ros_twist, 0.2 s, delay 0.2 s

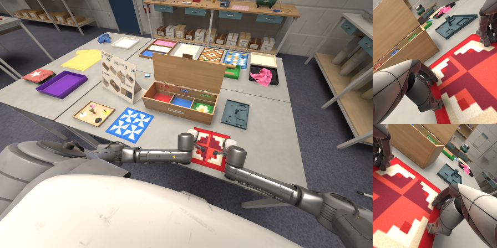R 496 -89 16, 2 0 -100, 100 5 2, 47, tips 13 19 134, 25 82 136, 6 82 135, -12 83 131. L 487 110 16, 1 0 -100, -100 -4 -1, 47, tips 13 -19 134, 25 -83 136, 6 -82 135, -11 -83 132. Base. Head 20 54. Camera 121 25 743, 54 20 -81, 34 -94 0

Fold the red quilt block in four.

right_twist: {linear: {x: 0.000, y: 0.000, z: 0.000}, angular: {x: 0.00, y: 0.00, z: 0.00}}
right_gripper: {position: 0.032}
right_thumb: {thumb_x: 0.001, thumb_y: 0.007, thumb_z: 0.001}
right_index: {index_x: 0.000, index_y: -0.027, index_z: 0.000}
right_middle: {middle_x: 0.000, middle_y: -0.021, middle_z: 0.000}
right_ring: {ring_x: 0.000, ring_y: -0.022, ring_z: 0.000}
left_twist: {linear: {x: 0.000, y: 0.000, z: 0.000}, angular: {x: 0.00, y: 0.00, z: 0.00}}
left_gripper: {position: 0.031}
left_thumb: {thumb_x: 0.001, thumb_y: -0.009, thumb_z: 0.001}
left_index: {index_x: 0.000, index_y: 0.026, index_z: 0.000}
left_middle: {middle_x: 0.000, middle_y: 0.022, middle_z: 0.000}
left_ring: {ring_x: 0.000, ring_y: 0.025, ring_z: 0.000}
cmd_vel: {linear: {x: 0.000, y: 0.000}, angular: {z: 0.00}}
head: {pan: 0.00, tilt: 0.00}
